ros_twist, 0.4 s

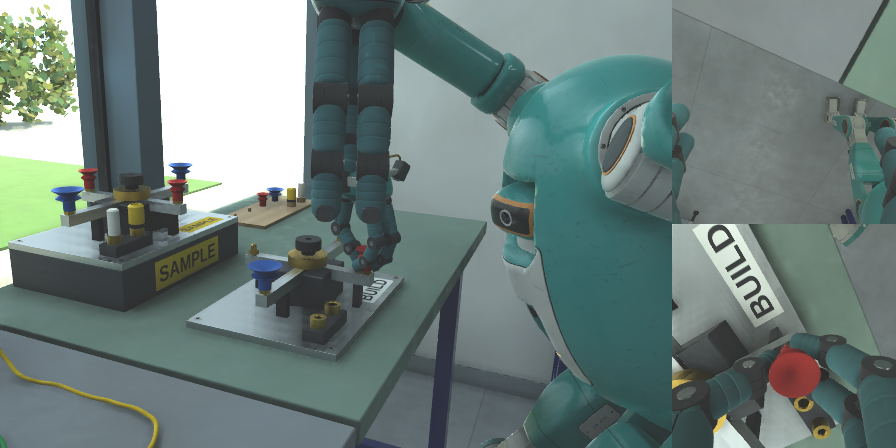R 372 83 897, -6 0 -100, -69 72 4, 0, tips 0 -8 141, 12 12 145, -12 2 142. L 392 465 1088, 0 0 -100, 0 -100 0, 126, tips 0 75 145, 12 -74 147, -12 -74 147. Base. Camera 390 827 1150, 3 -96 -26, -100 -4 3

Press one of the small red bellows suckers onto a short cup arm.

right_twist: {linear: {x: -0.001, y: -0.002, z: 0.031}, angular: {x: 0.00, y: 0.00, z: 0.00}}
right_gripper: {position: 0.001}
right_thumb: {thumb_x: 0.000, thumb_y: 0.000, thumb_z: 0.000}
right_index: {index_x: 0.000, index_y: 0.000, index_z: 0.000}
right_middle: {middle_x: 0.000, middle_y: 0.000, middle_z: 0.000}
left_twist: {linear: {x: 0.000, y: 0.000, z: 0.000}, angular: {x: 0.00, y: 0.00, z: 0.00}}
left_gripper: {position: 0.126}
left_thumb: {thumb_x: 0.000, thumb_y: 0.000, thumb_z: 0.000}
left_index: {index_x: 0.000, index_y: 0.000, index_z: 0.000}
left_middle: {middle_x: 0.000, middle_y: 0.000, middle_z: 0.000}
cmd_vel: {linear: {x: 0.000, y: 0.000}, angular: {z: 0.000}}
